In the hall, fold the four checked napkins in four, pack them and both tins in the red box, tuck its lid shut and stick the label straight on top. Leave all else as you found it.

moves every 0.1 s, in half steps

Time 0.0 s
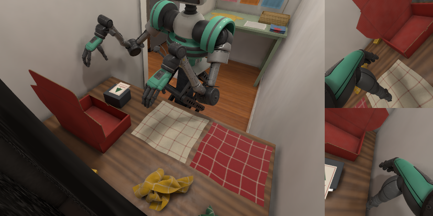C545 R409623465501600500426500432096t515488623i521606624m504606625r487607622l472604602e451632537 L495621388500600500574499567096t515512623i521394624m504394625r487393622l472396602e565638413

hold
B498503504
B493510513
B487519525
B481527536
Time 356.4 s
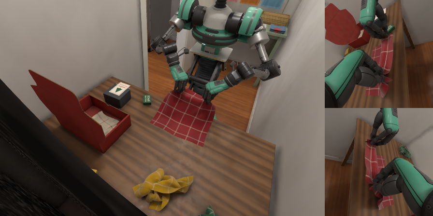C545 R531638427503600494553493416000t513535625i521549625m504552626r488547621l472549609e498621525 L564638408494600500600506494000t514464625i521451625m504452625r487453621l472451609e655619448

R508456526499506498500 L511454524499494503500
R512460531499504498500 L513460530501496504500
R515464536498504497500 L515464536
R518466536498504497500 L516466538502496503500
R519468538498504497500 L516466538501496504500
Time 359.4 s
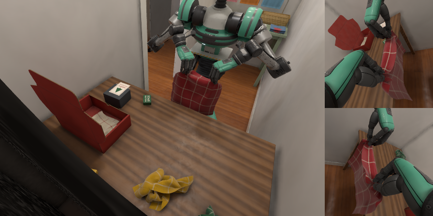C545 R539623446505599491549490413000t513535625i521549625m504552626r488547621l472549609e492622535 L572624427490599500599510499000t514464625i521451625m504452625r487453621l472451609e669616453

R493542486505494504500 L493542486498506494500
R490542485505494504500 L490540485498506494500
R485530479502494503500 L485530479499506496500
R480520468501494502500 L481520469501506497500
R477516463501494502500 L478516464499506498500
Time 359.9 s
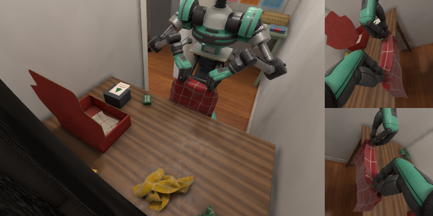C545 R535632440503600495554494416000t513536625i521549625m504552626r488547621l472549609e493623533 L568632421494600501600506493000t514464625i521451625m504452625r487453621l472451609e664618451

R477516463501494502500 L478514461499506498500
R478514464500494500500 L478514461499506498500
R480512468500494500500 L479512466500506500500
R488508479 L488508479
R494502492 L497502492
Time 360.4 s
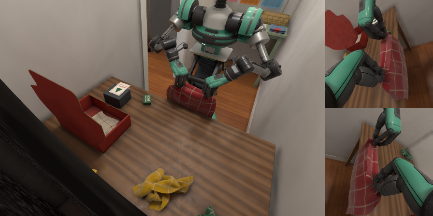C545 R531636432503600496558495419000t514536625i521549625m504552626r488547621l472549609e495621528 L564635413495600501599505488000t514464625i521451625m504452625r487453621l472451609e656618448

hold
hold
hold
hold
L500500500
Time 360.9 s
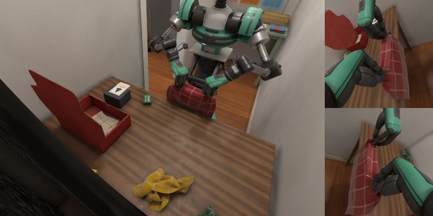C545 R531635432503600495558495418000t514536625i521549625m504552626r488547621l472549609e495621528 L564635413494600501599506488000t514464625i521451625m504452625r487453621l472451609e656618448

B502500500
B506500500
B512500500
B517500500
B522500500
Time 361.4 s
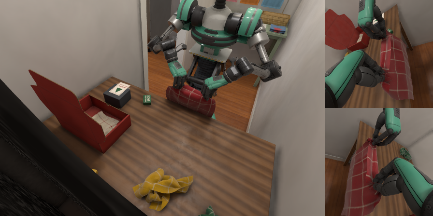C545 R528635428503600495558494418000t514536625i521549625m504552626r488547621l472549609e493621524 L561635408494600501599506488000t514464625i521451625m504452625r487453621l472451609e654618444

B527500500
B532500500
B535500500
B537500500
B539500500
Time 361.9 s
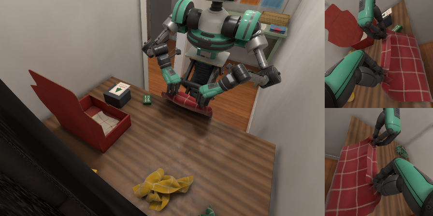C545 R519635412503600495558495418000t514536625i521549625m504552626r488547621l472549609e484621510 L552635393494600501599506488000t514464625i521451625m504452625r487453621l472451609e645618430

B540501500
B540501500
B539500500
B538500501
B535500501
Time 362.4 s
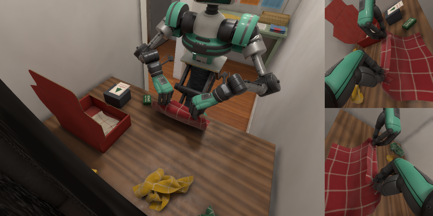C545 R509635394503600495558495419000t514536625i521549625m504552626r488547621l472549609e474621491 L542635375494600501599506489000t514463625i521451625m504452625r487453621l472451609e635618412

B532500500
B528500500
B523500500
B518500500
B513500500
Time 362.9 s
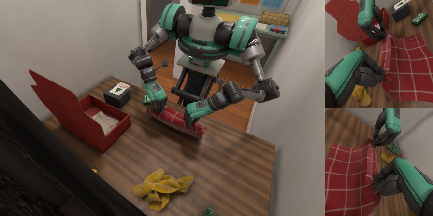C545 R502635383503600496558495419000t514536625i521549625m504552626r488547621l472549609e467621480 L535635364494600501599506489000t514463625i521451625m504452625r487453621l472451609e628618400

B507500500
hold
hold
hold
hold
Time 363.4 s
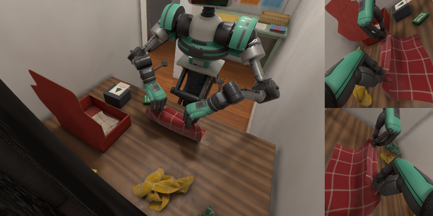C545 R502635383503600495558494419000t514536625i521549625m504552626r488547621l472549609e466621478 L535635364494600501599506489000t514463625i521451625m504452625r487453621l472451609e627618399

hold
R500500500
hold
hold
hold
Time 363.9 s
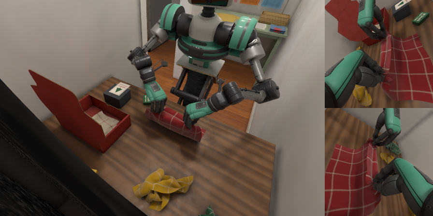C545 R502635383503600495558495419000t514536625i521549625m504552626r488547621l472549609e466621478 L535635364494600501599506489000t514463625i521451625m504452625r487453621l472451609e627618399

R492508488 L492508488
R485516474500498500500 L486518476500502500500
R481522469 L481522469
R481522469 L481520469
R482520471500498500500 L482520471
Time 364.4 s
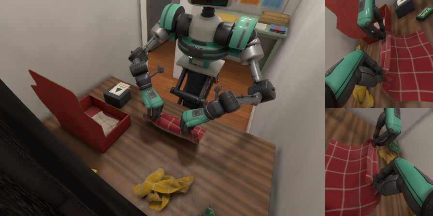C545 R498640376503600496559495419000t514536625i521549625m504552626r488547621l472549609e467620475 L531640357494600501599506488000t514463625i521451625m504452625r487453621l472451609e621619398

R482518471 L482520471497502499500
R481520472 L482522471
R482520471 L480520470500502500500
R482520471498498501500 L481520469
R482522471 L482520471
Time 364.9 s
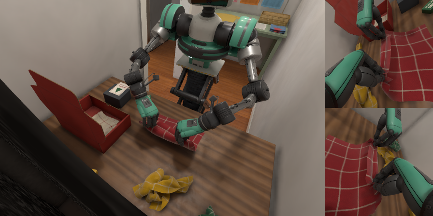C545 R493646368503600496560495420000t514536625i521549625m504552626r488547621l472549609e471618470 L526646349495600501599505486000t514463625i521451625m504452625r487453621l472451609e613617396

R481522472500498500500 L482520471498502501500
R484518472 L484518472
R489510484 L489512484
hold
hold
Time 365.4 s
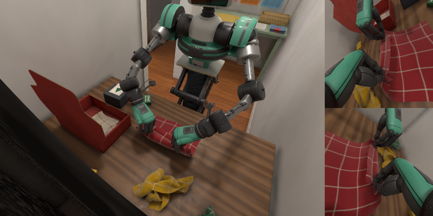C545 R490649364504600496560495421000t514536625i521549625m504552626r488547621l472549609e473615465 L523649344494600501599506485000t514463625i521451625m504452625r487453621l472451609e607616395

hold
R500500500
hold
R502498506 L505498507
R508492519498498501500 L509492520
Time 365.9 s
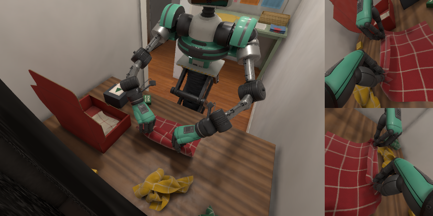C545 R491649365503600496561495421000t514536625i521549625m504552626r488547621l472549609e473615466 L523649345495600501599506485000t514463625i521451625m504452625r487453621l472451609e608616395

R512488531 L514486531
R513488533500498500500 L514484534500498500500
R513488533 L515488533
R513488530 L514490531
R512494528502498499500 L513494530502498499500
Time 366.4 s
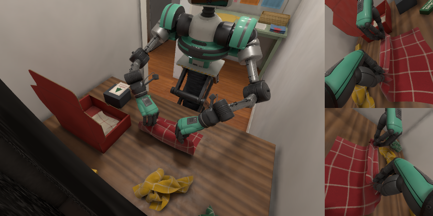C545 R494646373503600495562494421000t514536625i521549625m504552626r488547621l472549609e470619472 L527646354494600500599506486000t514463625i521451625m504452625r487453621l472451609e616619397

R511502526503496501500 L513502530
R511510524503496501500 L512510528
R511512524500496500500 L513512525499500498500
R511514524500496500500 L511512524
R510514522501496502500 L511512526
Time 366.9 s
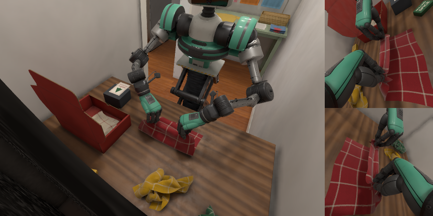C545 R497649379503600496564495424000t514536625i521549625m504552626r488547621l472549609e468623477 L530648361495600500599505487000t514463625i521451625m504452625r487453621l472451609e622622400

R510512522503496501500 L511514526502498499500
R511512524503496501500 L511512526
R510514522 L511514524
R509516520500498500500 L510518522501500497500
R510520518500496500500 L509520520
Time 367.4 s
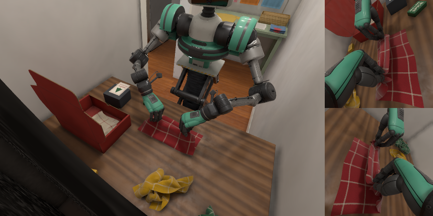C545 R499652385502600497566496425000t514536625i521549625m504552626r488547621l472549609e467625482 L533653368497600500599503488000t514463625i521451625m504452625r487453621l472451609e627624403

R510520518 L509520520
R510520518503498501500 L511520519
R508520519503498501500 L509520520499500498500
R508520519501498502500 L508520519
R508520519501498502500 L508520519
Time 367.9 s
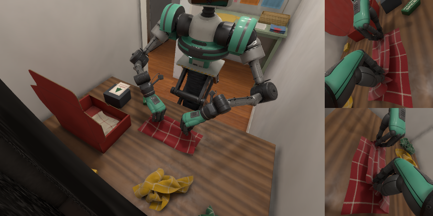C545 R502658389501600498568498427000t514536625i521549625m504552626r488547621l472549609e467628486 L535658373498600500599502488000t514463625i521451625m504452625r487453621l472451609e631626406

R509520516 L508520519
R509522516500498500500 L509522516
R507522514 L507524514
R506524513 L506522513
R506524513 L507522514
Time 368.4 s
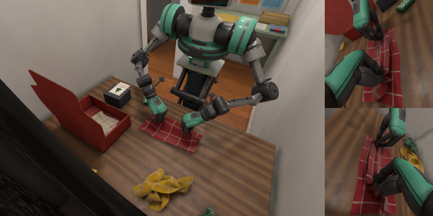C545 R504664393501600498569498427000t514536625i521549625m504552626r488547621l472549609e468631490 L537664377498600500599502488000t514463625i521451625m504452625r487453621l472451609e635627409

R507522514 L507522514
R507518510 L505518511
R503508505 L503508505
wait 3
L500500500
hold
R497500499
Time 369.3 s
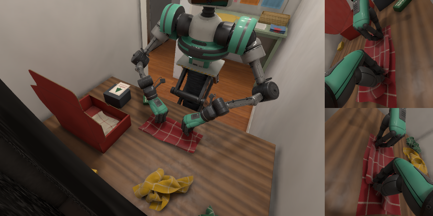C545 R505667395501600499569498427000t514536625i521549625m504551626r488547621l472549609e468632492 L538667378498600500599502488000t514463625i521451625m504452625r487453621l472451609e637628411

hold
hold
hold
R503502505500498500500 L503502505500506500500
R507506510500496500500 L504506509500512500500
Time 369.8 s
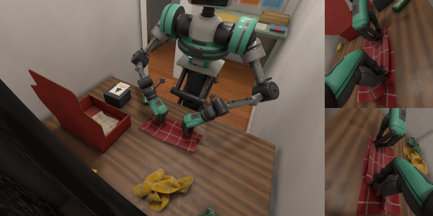C545 R505668395501600498569498428000t514536625i521549625m504551626r488547621l472549609e468632492 L539667379498600500599502485000t514463625i521451625m504452625r487453621l472451609e637628411

R509508513500496500500 L505508511499514498500
R507506514500496500500 L505508511499512498500
R504506509 L506510508500508500500
R502508503 L503512505
R501510502 L501510502
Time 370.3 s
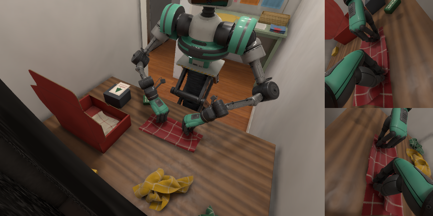C545 R506670398501600499571498430000t514536625i521549625m504551626r488547621l472549609e468633494 L540670381498600500598502478000t514463625i521450625m504452625r487453621l472451609e637628411

R501510502499500498500 L501510502501500502500
R501506502
hold
hold
hold
R493502505t502510497i499496499m500499499r499503501l499503500 L507500495t502489496i500502499m500500499r500497501l499498500
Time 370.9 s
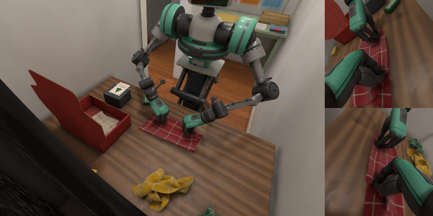C545 R506671398502600498571497430000t514536625i521549625m504552626r488547621l472549609e468633495 L540671381497600501598503478000t514463625i521450625m504453625r487453621l472451609e637629412

R484502509t502497500i500510502m500512501r499511502l497513502 L514500493t501503499i500489502m499488501r499488502l497488502
R481502511t501482500i500526501m500520500r499528502l498526502 L519502489t501519500i500475501m499470502r500472501l498475502
R480500509t501475500i500528500m500523500r500528501l500527500 L519500489t500525500i500473501m500469502r500473501l502470499
R481500508t500476499i499522498m500514499r501517499l502517499 L516500489t500520500i500474497m501479499r501484499
R481502508t500482498i499512498m500511499r501508498l502508498 L515500490i499482495r501491499
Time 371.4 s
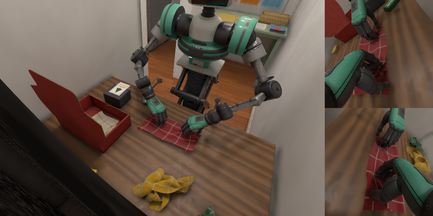C545 R501671400502600498571497430050t515513624i521579625m504576626r487577623l471579611e466633497 L544671378497600501598503478052t515486625i521420626m504419626r487423623l472418610e640627412

Rt500488498i500504499r501505498l502506498 L510500493i499492497r501495499
R497500502t500493499 Li500500501l500499500
Rt500498501m500499500r500501500l501501500 Li501504502
Rt500513501i500495500m500496499r500495500l500495500
Rt501526499i500489500m500493499 Li500503500
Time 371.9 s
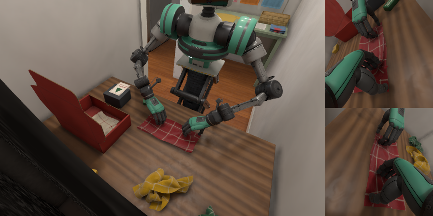C545 R500671401502600498571497430052t515512624i521579625m504578625r488578621l473580609e466632498 L545671378497600501598503478055t515488625i521418625m504418625r488419622l473416609e641627412

Rt502536494i499484498m500491498
Rt500495501i500505501m500504501r500505500l500505500
Ri500510501l500505500
Rl500504500
R499498503t499490500 L500496500
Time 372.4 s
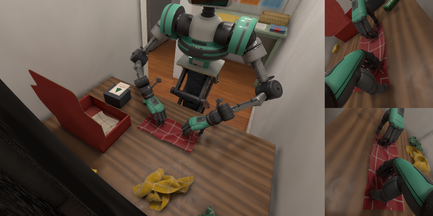C545 R501671401502600498571497430051t515515625i521581626m504581625r488582621l472583609e466632498 L545671378497600501598503478055t515488625i521419625m504418625r488419622l473416609e641627412

R498492501t500493500 L500490500
R498486501t500495500 L500484500
R500482500t500499500 L500482500
R501476497t500502500 L499478498500498500500
R496468491500504500500 L495468496500492500500
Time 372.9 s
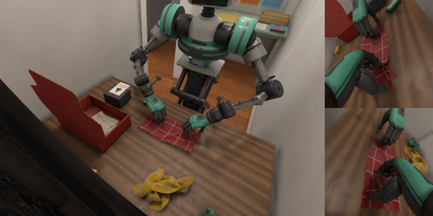C545 R500666400502600498571497429055t515511625i521581626m504581625r488582621l472584609e465632498 L545667378497600501598503479055t515488625i521419625m504418625r488419622l473416609e641626411

R494460487499506498500 L492460491499486503500
R493458486499506498500 L490456490499484503500
R493458486497506499500 L492456491501484502500
R493458486497506499500 L492456491502484503500
R495466489499504498500 L493466493499488503500
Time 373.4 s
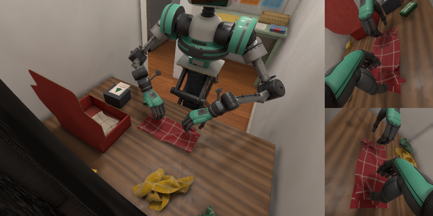C545 R498656397503600496567495426054t515512625i521581626m504581625r488582621l472584609e464629495 L543655375495600500600505494055t515488625i521419625m504418625r488419622l473416609e641624410

R498480494499502498500 L495482496498494501500
L497494499500498500500
hold
R500500500
R501508502498498497500 L498508504501502504500
R505522504489496491500 L489522512501508516500
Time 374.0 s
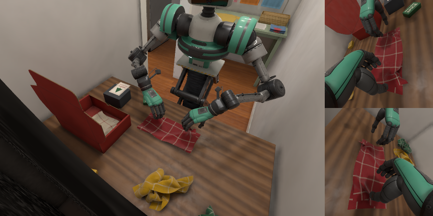C545 R498655396504600495567494426054t515512625i521581626m504581625r488582621l472584609e464629494 L542655375494600500600506495055t515488625i521419625m504418625r488419622l473416609e641624410

R507536507483492485500 L482534520501512523500
R508540509480490482500 L479538522503514525500
R507538507484492484500 L482538517502512520500
R502530503 L490530510501506512500
R503522501 L497524502
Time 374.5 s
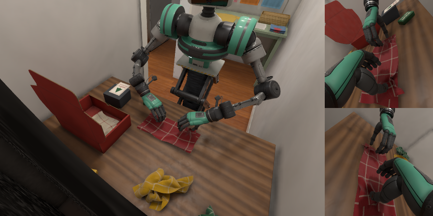C545 R500664397517597483569476432054t515512625i521581626m504581625r488582621l472584609e466634502 L537663379476597503596524486055t515488625i521419625m504418625r488419622l473416609e641629415

R500520500 L500522500
R500520500 L502522499
R500520500 L501522502
R499516503 L503518501
R497508507 L508508494
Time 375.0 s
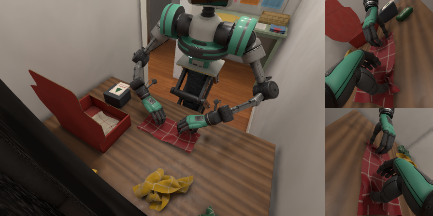C545 R501669397517597483569476432054t515512625i521581626m504581625r488582621l472584609e468635503 L537669379476597503596524486054t515488625i521419625m504418625r488419622l473416609e641631417

R492502510 L515502490
R491502511 L516502489
R492502513 L516500489
R493502512 L516500489t499502500
R492502510 L515500490
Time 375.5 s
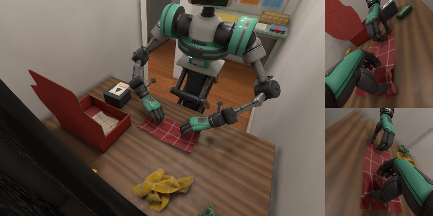C545 R499669400517597483569476432051t515515624i521581626m504581625r488582621l472584609e467635505 L541669377476597503596524486053t515486624i521419625m504418625r488419622l473416609e643630417

R492502510t501496500 L515500490t499502500e509490496
R494502509 L512500492
R496502505t501495500 L505500494t499503500
hold
Rt500494500
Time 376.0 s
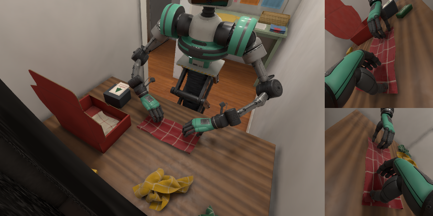C545 R498669401517597483569476432052t515515624i521581626m504581625r488582621l472584609e466635507 L543669375476597503596524486053t515487624i521419625m504418625r488419622l473416609e644628417

Rt500494500
R498498501t500493500 L500496500t499503500
R498490501 L502488499
R498484501 L502480499
R498480501t500500501 L502478499t500499500
R497478492501500502500t500503500 L498478504499502498500
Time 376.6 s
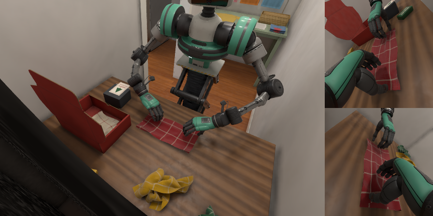C545 R497666402517597483569476432058t515508624i521581626m504581625r488582621l472584609e465634507 L544666375476597503596524486056t514489624i521419625m504418625r488419622l473416609e645627416

R498478470503498505500t500504500 L491478508498504494500
R498478451507498507500 L485480513500504490500
R498478443508498509500 L482480512499504488500
R496478445508498509500 L483480514499504488500
R496478445507498507500 L482480517497506488500
